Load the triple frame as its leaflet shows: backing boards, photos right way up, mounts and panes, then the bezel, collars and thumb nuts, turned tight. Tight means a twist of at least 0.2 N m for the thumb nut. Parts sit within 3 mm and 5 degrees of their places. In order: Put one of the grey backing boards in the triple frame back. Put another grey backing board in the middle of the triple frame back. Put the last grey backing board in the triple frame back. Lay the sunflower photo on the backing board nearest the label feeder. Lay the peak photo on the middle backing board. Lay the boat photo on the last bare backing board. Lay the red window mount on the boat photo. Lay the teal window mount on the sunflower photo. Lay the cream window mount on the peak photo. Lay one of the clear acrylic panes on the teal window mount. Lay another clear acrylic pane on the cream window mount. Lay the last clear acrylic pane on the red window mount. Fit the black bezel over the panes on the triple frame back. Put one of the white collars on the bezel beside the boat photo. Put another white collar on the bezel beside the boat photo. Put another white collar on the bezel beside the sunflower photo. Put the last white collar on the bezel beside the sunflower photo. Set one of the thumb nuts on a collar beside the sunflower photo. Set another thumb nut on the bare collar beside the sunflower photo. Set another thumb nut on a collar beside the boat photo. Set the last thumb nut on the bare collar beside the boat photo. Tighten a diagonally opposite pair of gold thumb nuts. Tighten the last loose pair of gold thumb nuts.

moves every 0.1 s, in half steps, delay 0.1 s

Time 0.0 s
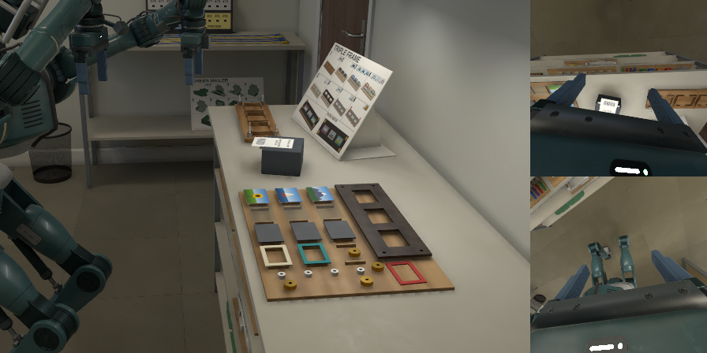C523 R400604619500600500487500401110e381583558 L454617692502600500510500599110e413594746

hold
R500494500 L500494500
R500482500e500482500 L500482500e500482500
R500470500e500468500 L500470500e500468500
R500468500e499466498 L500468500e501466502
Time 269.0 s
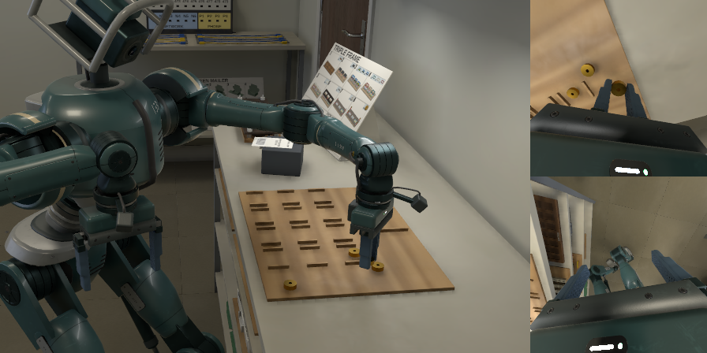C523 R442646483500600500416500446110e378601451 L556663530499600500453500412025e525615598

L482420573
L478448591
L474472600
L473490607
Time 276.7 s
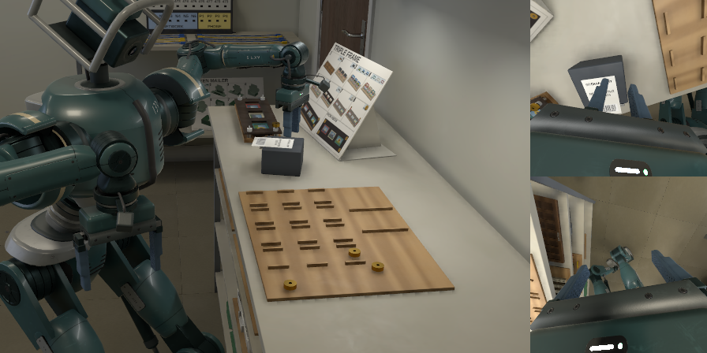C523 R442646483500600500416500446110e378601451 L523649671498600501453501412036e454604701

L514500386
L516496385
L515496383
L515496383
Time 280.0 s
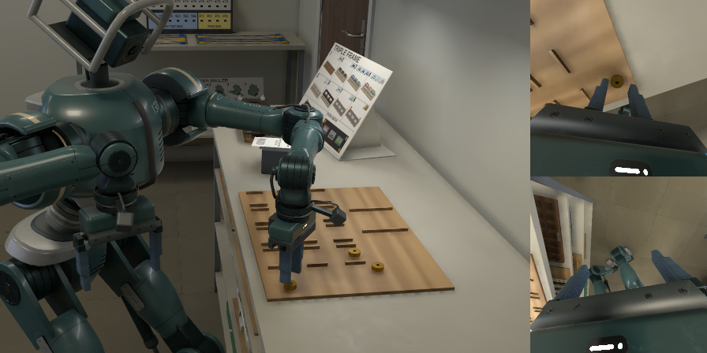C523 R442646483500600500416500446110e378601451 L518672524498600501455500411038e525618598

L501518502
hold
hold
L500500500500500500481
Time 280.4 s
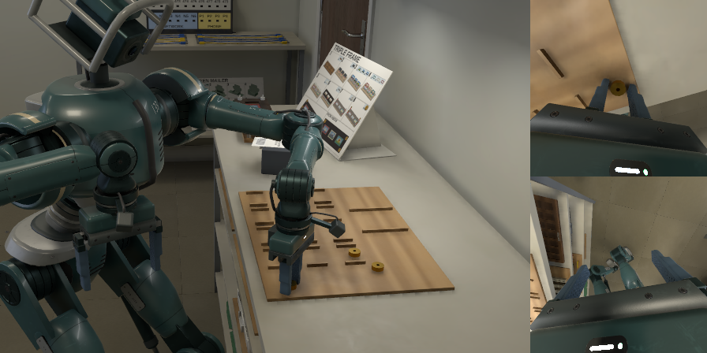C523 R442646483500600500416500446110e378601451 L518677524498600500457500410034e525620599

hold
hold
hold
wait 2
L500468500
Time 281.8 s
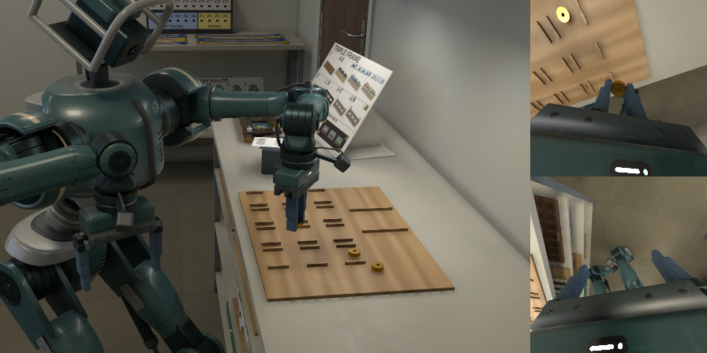C523 R442646483500600500416500446110e378601451 L520649540499600500457499410025e528607613

L508500612
L511504614
L512502616
L510500617
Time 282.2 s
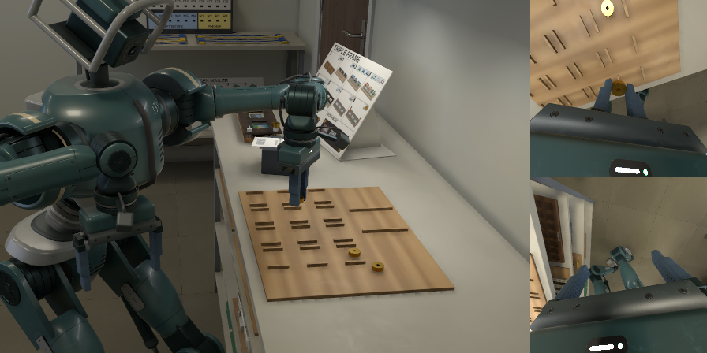C523 R442646483500600500416500446110e378601451 L522647563499600500457499410025e528609635

L509500615
L509500615
L509500618
L507500614
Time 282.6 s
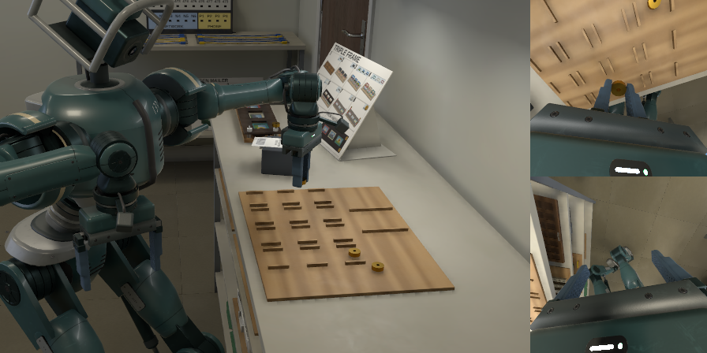C523 R442646483500600500416500446110e378601451 L525647587498600500457499410025e521611659

L505500611
L507498607
L509498611
L506500613
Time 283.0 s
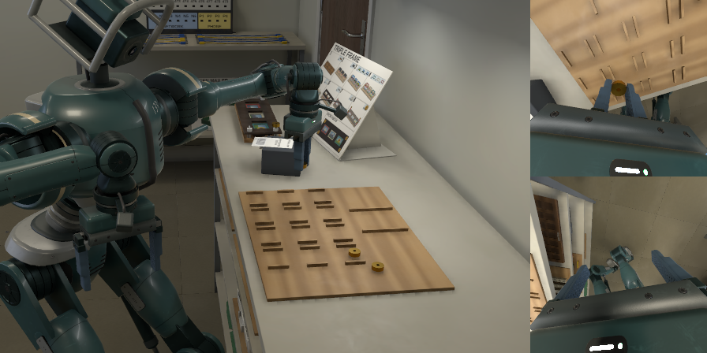C523 R442646483500600500416500446110e378601451 L527647610498600500457499410025e506612679

L497502613
L488502613e400504558
L482500614e398508550
L477500610e395506538
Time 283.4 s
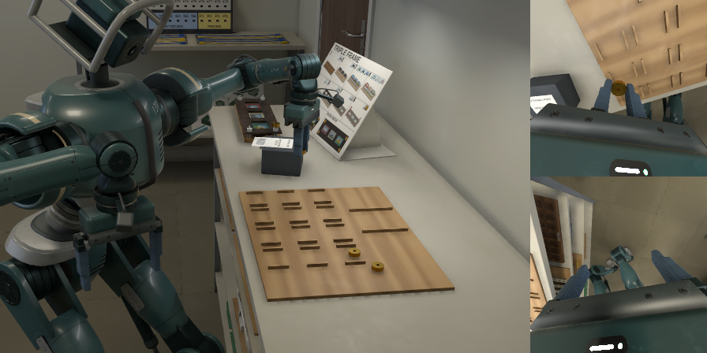C523 R442646483500600500416500446110e378601451 L527647634498600500457499410025e486613694

L472500608e389488530
L467500608e381466523
L463498608e383452510
L460498608e389458500
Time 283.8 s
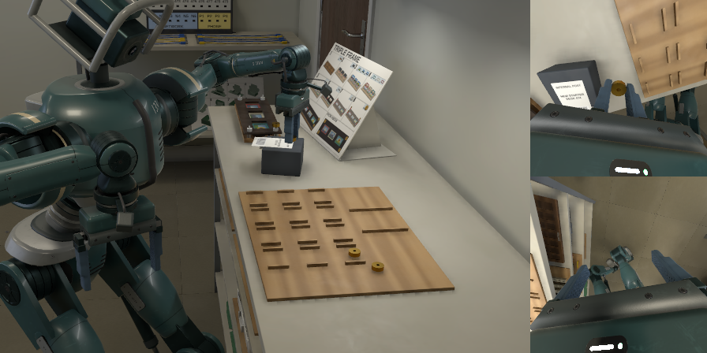C523 R442646483500600500416500446110e378601451 L521647657498600500457499410025e463610701

L460500608
L457500607
L456498605
L456500605
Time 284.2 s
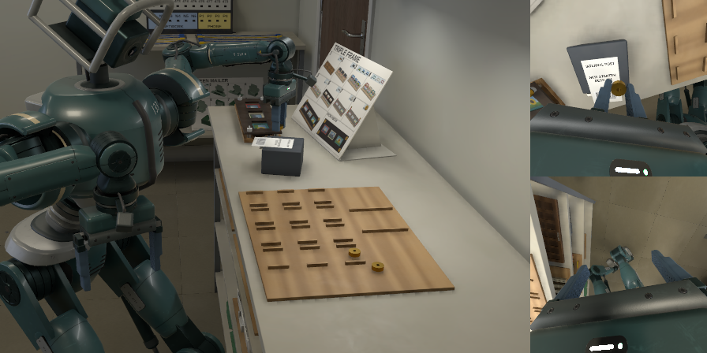C523 R442646483500600500416500446110e378601451 L513647680498600500457499410025e442605701

L457504607e449510489
L457504607e459514490
L456502605
L457502607
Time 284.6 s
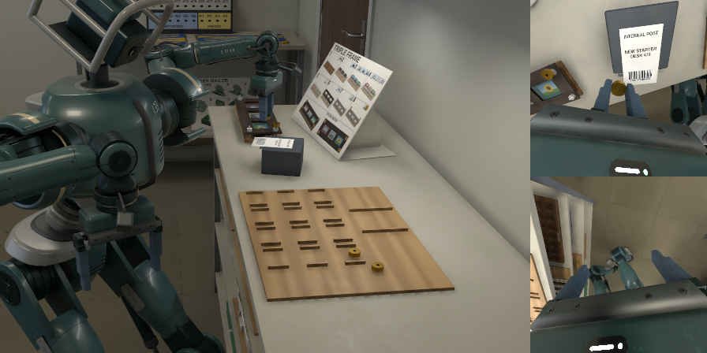C523 R442646483500600500416500446110e378601451 L504648703498600500457499410025e430607698

L462504607
L464506606
L463508601
L468518581e506510503
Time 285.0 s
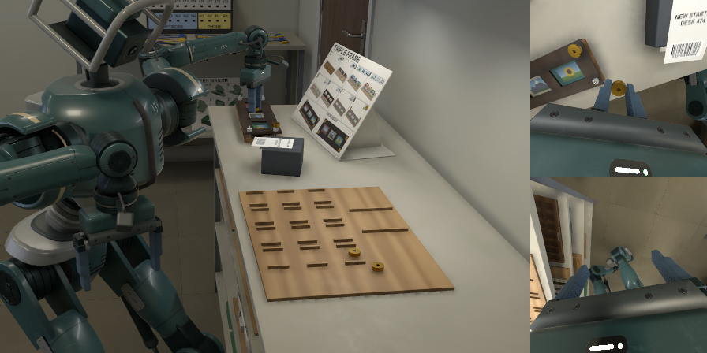C523 R442646483500600500416500446110e378601451 L496648725498600500457499410025e427606697

L474532557
L485550540
L490560528
L497560515
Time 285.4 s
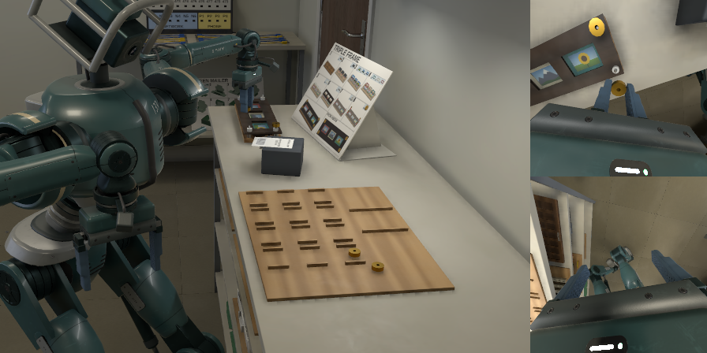C523 R442646483500600500416500446110e378601451 L490655739498600500457499410025e428609698

L498552505
L500532500
hold
L500500500
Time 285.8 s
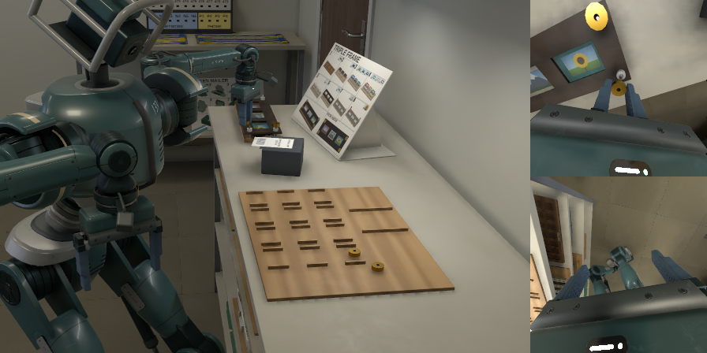C523 R442646483500600500416500446110e378601451 L490666741498600500457499410025e427613698

hold
L502498499
L514500492
L523500488e514506506
L519500490
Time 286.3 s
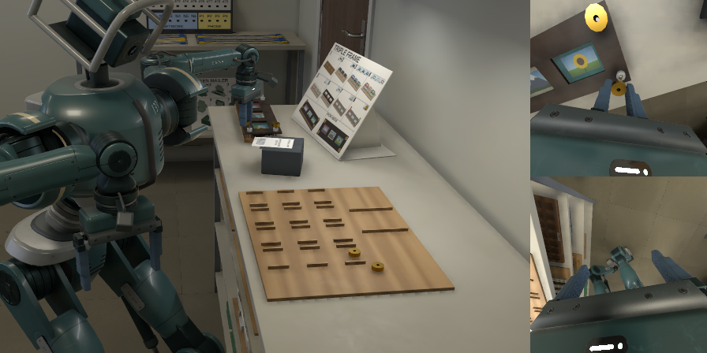C523 R442646483500600500416500446110e378601451 L491666741498600500457500410025e428613698

L507500496
L499502498
L498506501
L500508500
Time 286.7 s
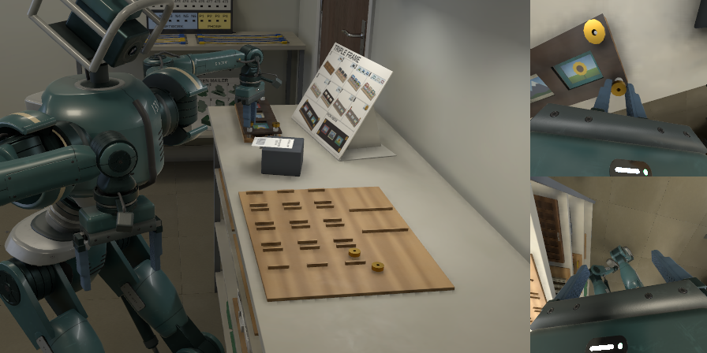C523 R442646483500600500416500446110e378601451 L493666739498600500457500410025e429613699

L502508499
L502506499
hold
hold
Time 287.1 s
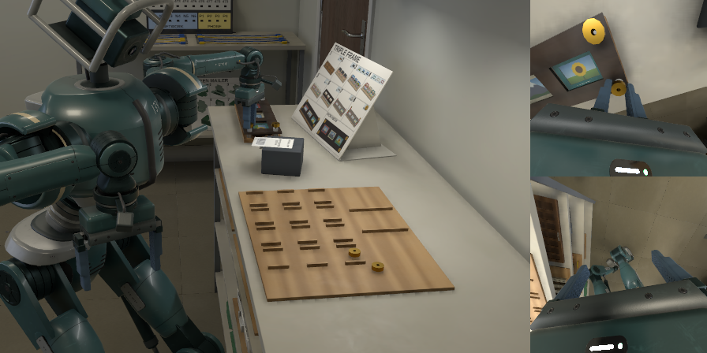C523 R442646483500600500416500446110e378601451 L493667739498600501457500410025e429614699

L502502499500502500514
L502502499500502500509
hold
hold
